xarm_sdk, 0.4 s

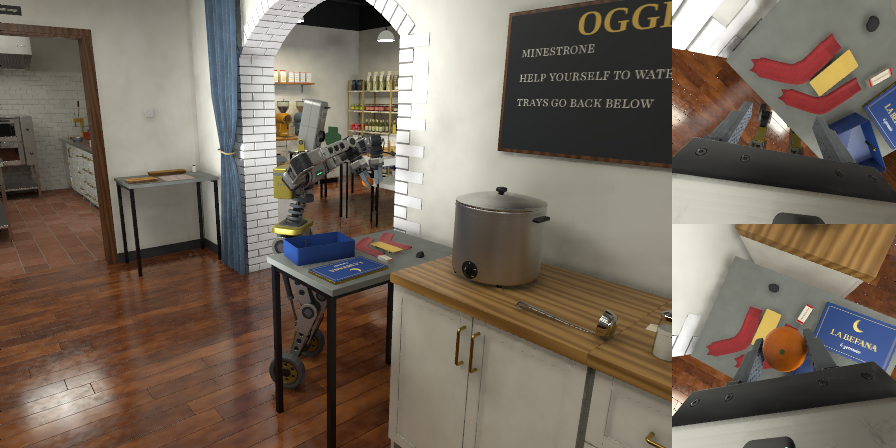R 432 -222 352, 50 0 -87, 0 -100 0, 53. L 423 59 321, 11 0 -99, 0 -100 0, 85. Base. Camera 903 -2412 743, -27 93 -25, 96 28 0
right.set_servo_cartesian([431.7, -221.7, 351.9, 179.7, -29.9, 0.1])
right.set_gripper_position(406)
left.set_servo_cartesian([423.1, 59.4, 321.1, 179.9, -6.0, -0.1])
left.set_gripper_position(657)
base.move(0.0, 0.0, 0.0)

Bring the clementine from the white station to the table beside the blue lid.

right.set_servo_cartesian([431.2, -221.0, 352.8, 179.6, -30.0, 0.1])
right.set_gripper_position(373)
left.set_servo_cartesian([422.8, 59.7, 321.4, 179.8, -6.1, -0.1])
base.move(-0.1, 0.0, -2.3)
